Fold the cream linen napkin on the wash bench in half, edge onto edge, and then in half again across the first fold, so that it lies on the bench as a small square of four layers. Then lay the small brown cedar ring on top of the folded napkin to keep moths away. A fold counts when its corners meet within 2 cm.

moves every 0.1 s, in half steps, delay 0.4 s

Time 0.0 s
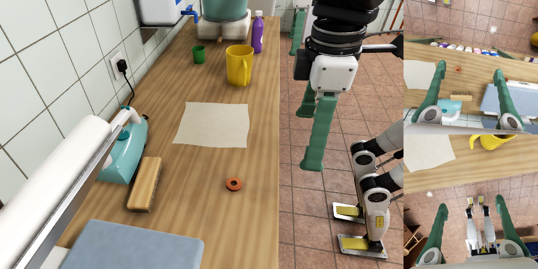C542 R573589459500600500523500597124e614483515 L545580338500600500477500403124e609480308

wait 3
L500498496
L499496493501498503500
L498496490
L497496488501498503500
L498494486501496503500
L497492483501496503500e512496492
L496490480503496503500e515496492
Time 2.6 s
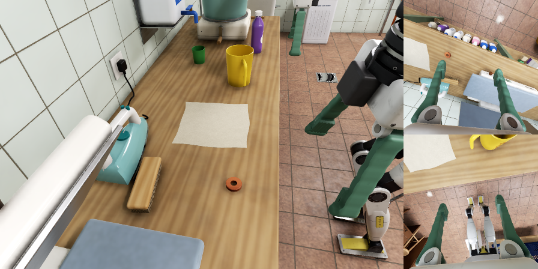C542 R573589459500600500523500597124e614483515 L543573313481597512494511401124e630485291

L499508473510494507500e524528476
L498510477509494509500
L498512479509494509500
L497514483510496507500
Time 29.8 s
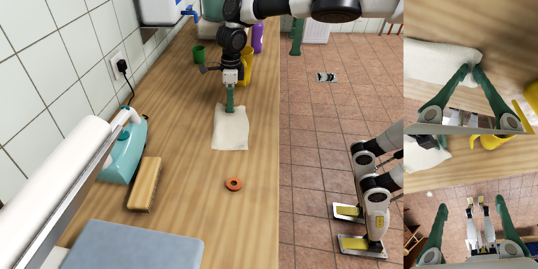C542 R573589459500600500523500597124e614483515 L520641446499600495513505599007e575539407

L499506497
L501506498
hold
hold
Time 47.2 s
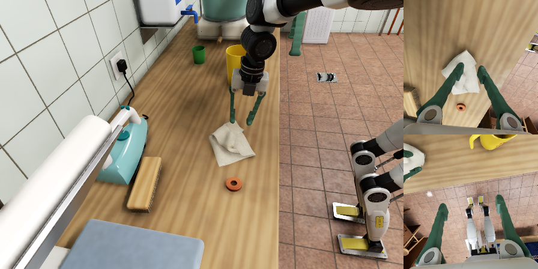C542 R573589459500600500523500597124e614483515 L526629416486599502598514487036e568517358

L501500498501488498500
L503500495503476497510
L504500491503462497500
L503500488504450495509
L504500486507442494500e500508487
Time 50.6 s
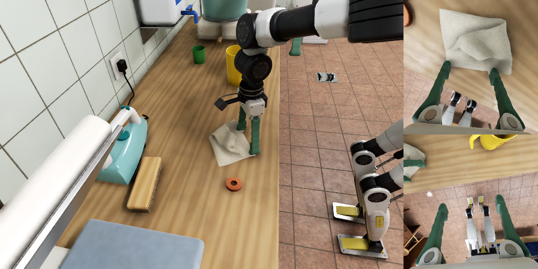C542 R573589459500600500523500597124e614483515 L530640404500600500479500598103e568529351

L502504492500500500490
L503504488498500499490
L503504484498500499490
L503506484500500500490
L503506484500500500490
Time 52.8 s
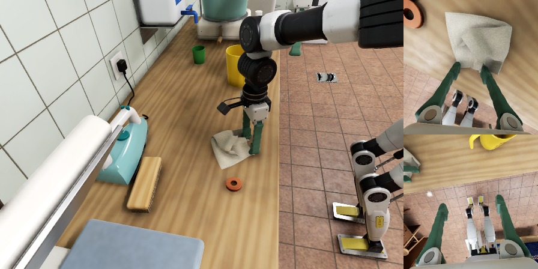C542 R573589459500600500523500597124e614483515 L532640398500600500479500598054e569529346

L499508513
L499508513501500498516
L498508514
L498508514498500499500
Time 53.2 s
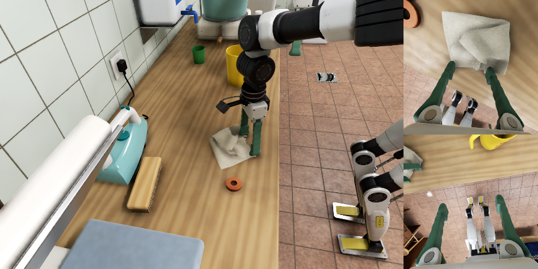C542 R573589459500600500523500597124e614483515 L531640401499600500479500598089e569529348

L498506510
L498508504
hold
L500508500
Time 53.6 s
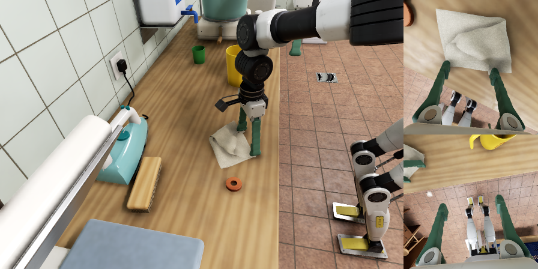C542 R573589459500600500523500597124e614483515 L531640404500600500479500598105e568530351

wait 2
L500498500
L500494500
L499490502496500498500
L502486501
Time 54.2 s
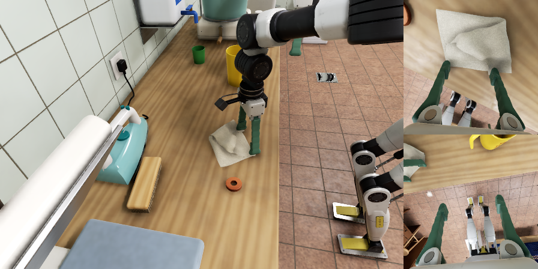C542 R573589459500600500523500597124e614483515 L530640404500600500478500598105e568530351

L509486504496496498500
L517488506495490497500
L519494507494490499500
L515498505496492500500
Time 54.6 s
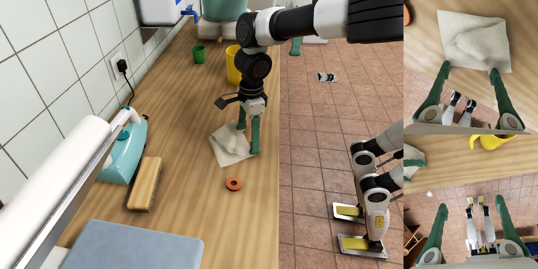C542 R573589459500600500523500597124e614483515 L530639404501600498479502598105e568529352

L510500502
L504500502498498499500
L500500500
hold
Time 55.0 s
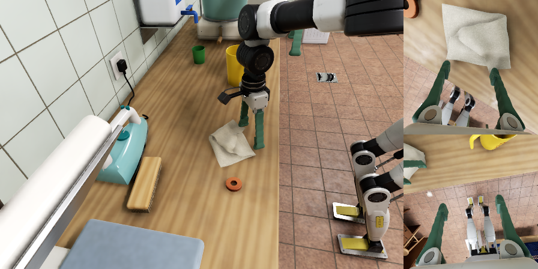C542 R573589459500600500523500597124e614483515 L534637405501600495473505596105e568528354

hold
hold
L500500504501500498493
L500500509500500496485e497492521
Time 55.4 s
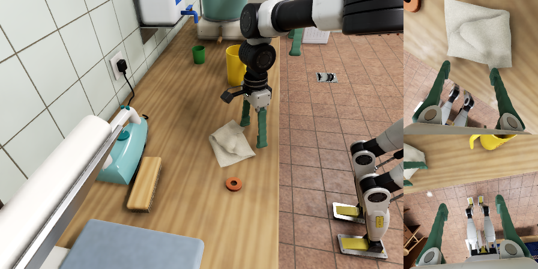C542 R573589459500600500523500597124e614483515 L535637406502600494471507596105e567528355

L500500509498500495500e496492527
L499498511498500495477e498498523
L500500509498498495500e498500523
L500500509498498495489e498502523
L499500511498500495500
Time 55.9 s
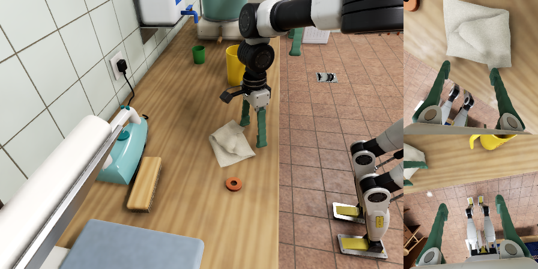C542 R573589459500600500523500597124e614483515 L535637407504600493471507596102e567527358

L500500509497500497496
L500502509499500497500
L500506504499500497500
L499508502
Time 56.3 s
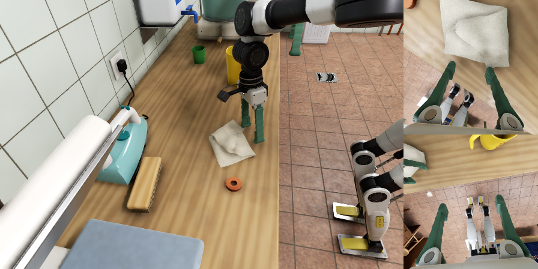C542 R573589459500600500523500597124e614483515 L535637409508599492471510595073e567527363

L500510500
hold
hold
hold
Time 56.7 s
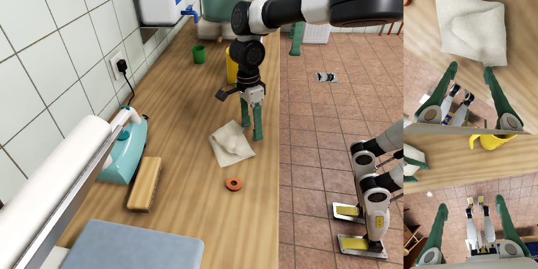C542 R573589459500600500523500597124e614483515 L535637410510599491471512595070e567528366

L500502500
hold
L500504500
hold
L500504500
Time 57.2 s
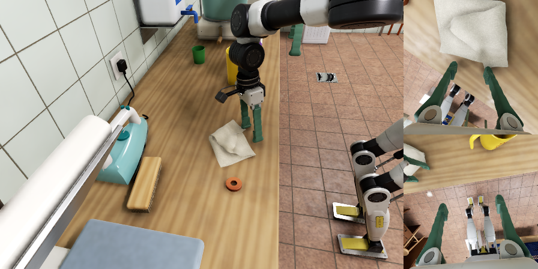C542 R573589459500600500523500597124e614483515 L535638410510599491471512595070e567529366

hold
L502504496500502500500
L507504490500506500500
L510504483498508499500
L509504480498508499500
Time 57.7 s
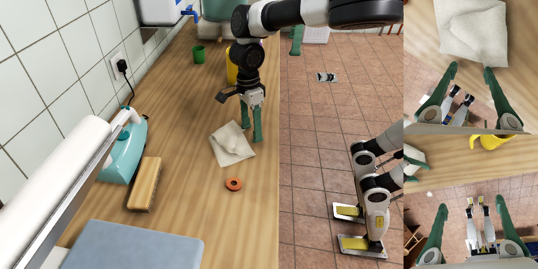C542 R573589459500600500523500597124e614483515 L535639410510599491471511595070e566529366

L509506480498508499500
L509506480499508497500
L507504479499508497500
L507506479498508499500
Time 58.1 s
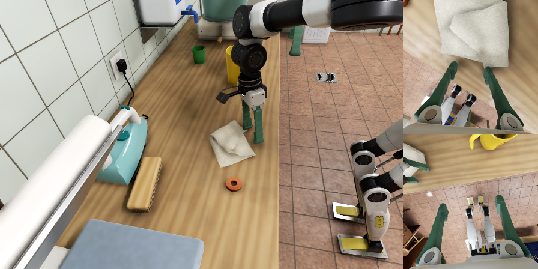C542 R573589459500600500523500597124e614483515 L536639408509599491475511596070e567528363

L505506480498508499500
L505506480498508499500
L503506484496506498500
hold
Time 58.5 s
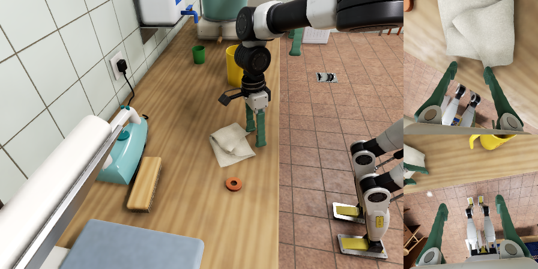C542 R573589459500600500523500597124e614483515 L537639405509599491481511598070e567528359

hold
L502506496498500499500
hold
hold
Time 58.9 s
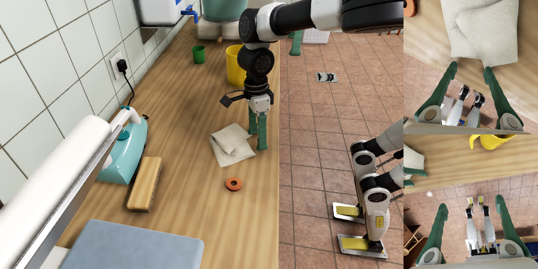C542 R573589459500600500523500597124e614483515 L538639402508599490486511598070e567527357

L502506492498502499500
L503506484498508499500
L504506478496510498500
L504506478496510498500
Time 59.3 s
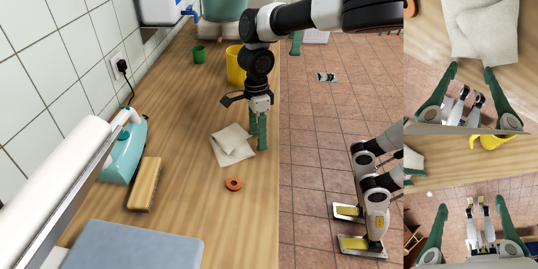C542 R573589459500600500523500597124e614483515 L538639402508599491486510598070e567527356

L504506478498510499500
L502506477498510499500
L500506476496510498500
L500506476496510498500
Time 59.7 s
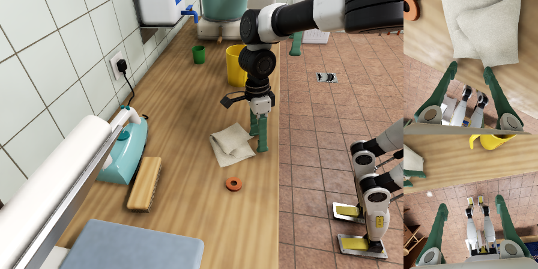C542 R573589459500600500523500597124e614483515 L538639399508599490491511599070e568526354

L500506476496510498500
L499506478498510499500
L498506477498510499500
L496506476498510499500
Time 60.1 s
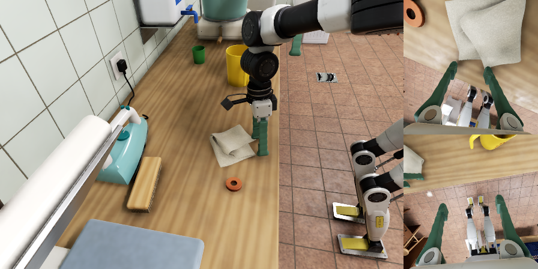C542 R573589459500600500523500597124e614483515 L539639395507599489499511599070e568526351

L497504479496510498500
L497504479496510498500
L497506479497510501500
L497506479497510501500
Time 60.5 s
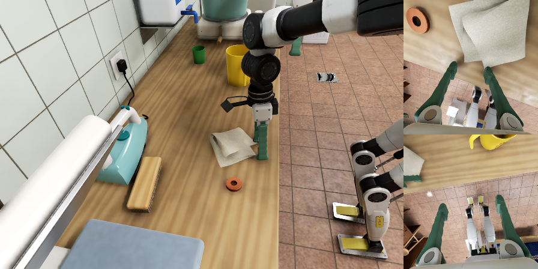C542 R573589459500600500523500597124e614483515 L538639391506599489507510599070e569525347

L498506477498510499500
L495506478498510499500
L494506480498510499500
L496506480496510498500
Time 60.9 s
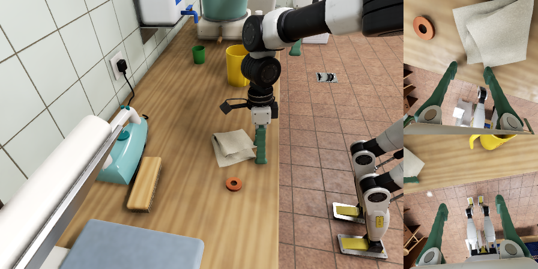C542 R573589459500600500523500597124e614483515 L537639387505599488514511598070e570524345

L497506483496508500500
hold
hold
hold
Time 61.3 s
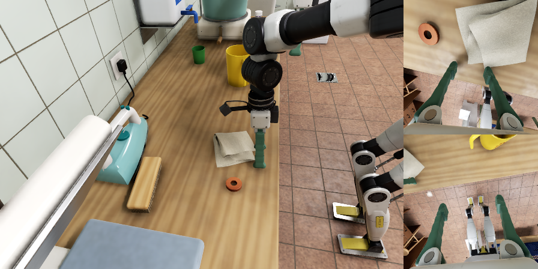C542 R573589459500600500523500597124e614483515 L536639383505599489522510597070e570524343

L499506493
L495504487496504500500
L491504482496506500500
L491504482496506500500
L491506482493506501500
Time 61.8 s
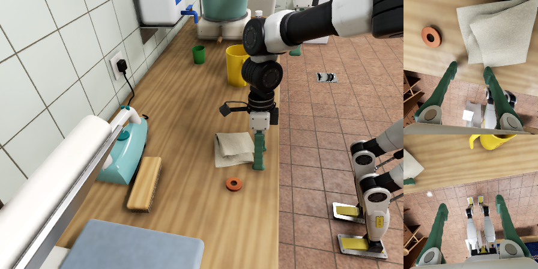C542 R573589459500600500523500597124e614483515 L536639382504599488524511596070e570524343

L490504484493506501500
L493504486496504500500
L495506491
hold
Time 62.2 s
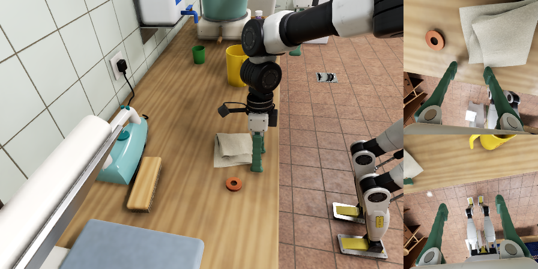C542 R573589459500600500523500597124e614483515 L534639380503599486528512595070e570523343

L500506496
hold
L499498497
L498494495495500502500
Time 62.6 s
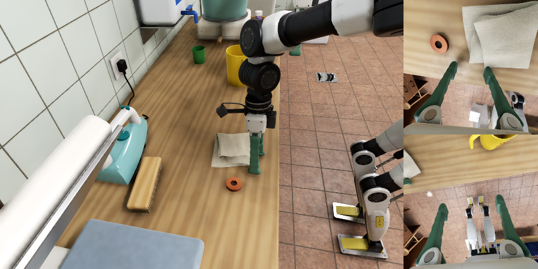C542 R573589459500600500523500597124e614483515 L533638378502599485531514594070e570523343

L500492496495500502496
L501494498496502500500
L502498501498504499492
L501500503501506498500
L499500502503506499497
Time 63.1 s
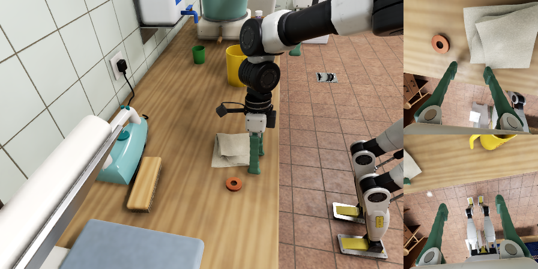C542 R573589459500600500523500597124e614483515 L533638377502598483531516594070e570522344

L499500502503504499500
L500500504503504499496
L502500505503504499500
L500502504503504499497
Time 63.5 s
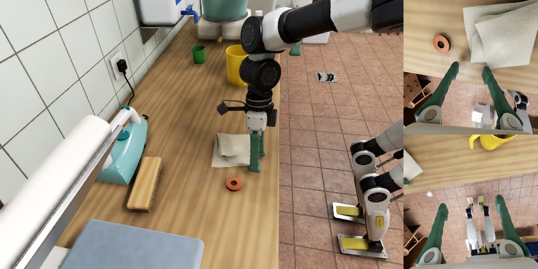C542 R573589459500600500523500597124e614483515 L533637378502598482534516593060e570522344

L500502504503504499500
L501500503503504499496
L501500503503504497500
L501500503503504497500
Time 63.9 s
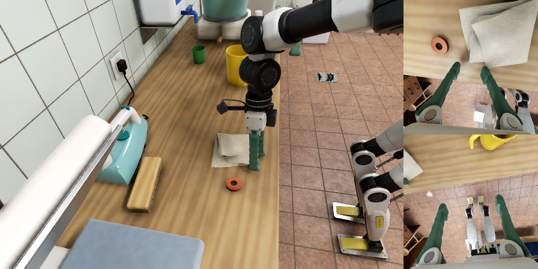C542 R573589459500600500523500597124e614483515 L533637379502599484537514592053e570522343

L500500504503504499497
L500500504503504499494
L498502504503504499500
L498502504503504499497
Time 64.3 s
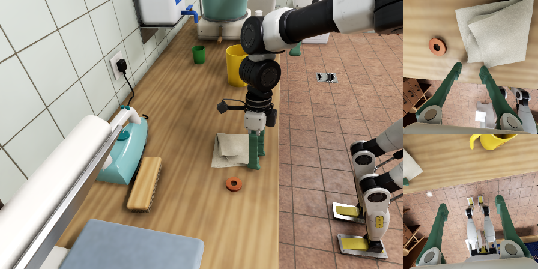C542 R573589459500600500523500597124e614483515 L533637379503599486540511591048e570522343

L500500504503504499500
L500500504503504499500
L501500503503504497500
L501500503503504497495
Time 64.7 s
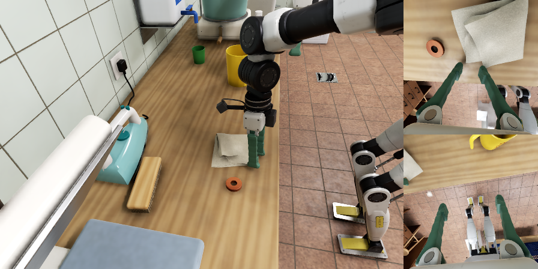C542 R573589459500600500523500597124e614483515 L533637380503599488543509590040e571522342

L500500504504504500500
L500500504504504500497
L500500504
L500500504503502499500
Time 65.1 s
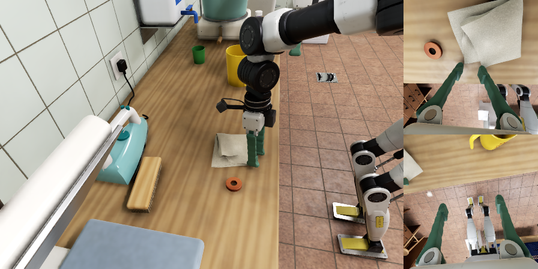C542 R573589459500600500523500597124e614483515 L533637381504599490546507589037e571522342

hold
hold
L500502500500498500504
L501502503503494499509
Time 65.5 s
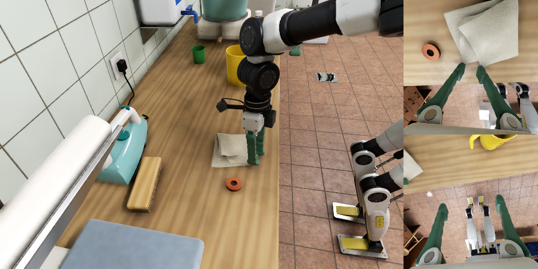C542 R573589459500600500523500597124e614483515 L533637382504600493548504588031e571522341

L500500504503494499500
L500500504503494499510
L500504504500494500500
L501506503500494500500
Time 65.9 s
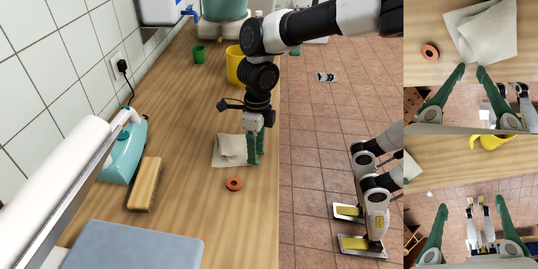C542 R573589459500600500523500597124e614483515 L533638382505600494547503588031e571523340

L502508501
L500510500
L500508500
hold
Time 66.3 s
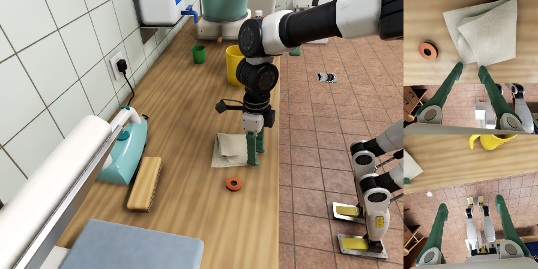C542 R573589459500600500523500597124e614483515 L533638383505600495543502590042e571524340

hold
hold
hold
L500504500
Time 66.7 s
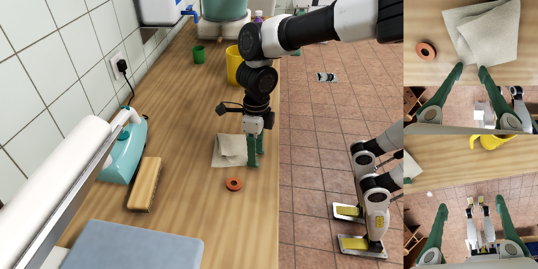C542 R573589459500600500523500597124e614483515 L533640383506600495542502591042e571525340

L500506500
L501506498
L501508498
hold
L499506497500500500490
L497508492498500499490
L496508489498500499490
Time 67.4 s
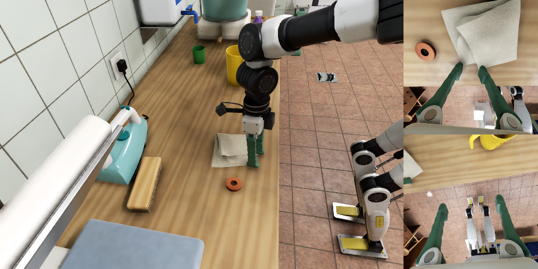C542 R573589459500600500523500597124e614483515 L533640383505600496542502591042e571525340

L496508489497500501490
L497508488497500501490
L495508487496500500490
L497508488496500500490
